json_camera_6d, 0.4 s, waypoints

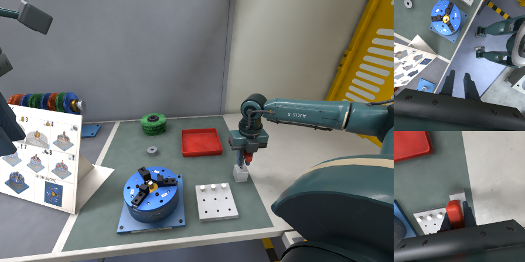R 160 106 618, 0 83 55, 99 -7 10, 17. L -248 11 234, 0 82 57, 37 53 -76, 22. Base. Head -37 34. Camera 521, 0 -82 -57
{"right": {"position": [0.160, 0.106, 0.618], "rotation": [-0.123, -0.548, 0.827, 0.992, -0.069, 0.102], "gripper": 0.017}, "left": {"position": [-0.248, 0.011, 0.234], "rotation": [0.929, -0.208, 0.305, 0.369, 0.529, -0.765], "gripper": 0.022}, "base": [0.000, 0.000, 0.000], "head": [-0.648, 0.602]}

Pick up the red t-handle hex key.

{"right": {"position": [0.161, 0.063, 0.587], "rotation": [-0.132, -0.557, 0.820, 0.991, -0.075, 0.108], "gripper": 0.000}, "left": {"position": [-0.247, 0.011, 0.234], "rotation": [0.929, -0.208, 0.305, 0.369, 0.529, -0.764], "gripper": 0.022}, "base": [0.000, 0.000, 0.000], "head": [-0.647, 0.602]}
